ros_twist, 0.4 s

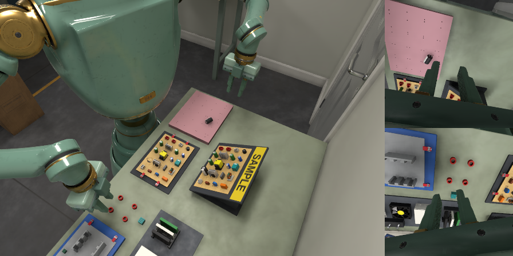R 346 -272 923, 13 12 -98, -67 74 0, 26. L 278 276 950, 4 -17 -98, 94 34 -2, 32. Base. Camera 694 -275 1585, -47 40 -79, 64 77 1

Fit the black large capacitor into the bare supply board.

right_twist: {linear: {x: 0.000, y: 0.000, z: 0.000}, angular: {x: 0.00, y: 0.00, z: 0.00}}
right_gripper: {position: 0.026}
left_twist: {linear: {x: -0.001, y: 0.028, z: 0.005}, angular: {x: -0.01, y: 0.00, z: 0.00}}
left_gripper: {position: 0.031}
cmd_vel: {linear: {x: 0.000, y: 0.000}, angular: {z: 0.000}}
